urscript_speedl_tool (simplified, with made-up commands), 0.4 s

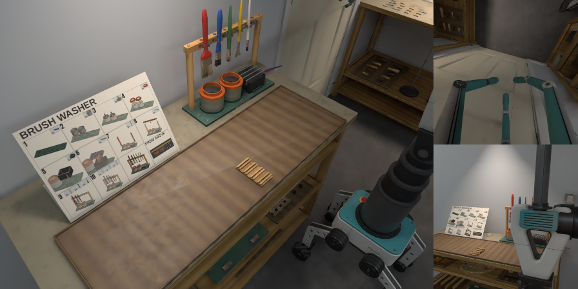R 651 635 1612, -9 95 30, -88 6 -47, 40, tips 0 -26 200, 22 13 200, -23 13 200. Base. Camera 851, 1 72 70, 100 -2 0

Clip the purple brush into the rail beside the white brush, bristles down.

speedl(in_tool([0.026, 0.005, 0.080, 0.02, 0.01, 0.00]), a=5)
rq_move(197)
set_thumb([0.000, 0.000, 0.000])
set_index([0.000, 0.000, 0.000])
set_middle([0.000, 0.000, 0.000])
set_base([0.000, 0.000, 0.000])
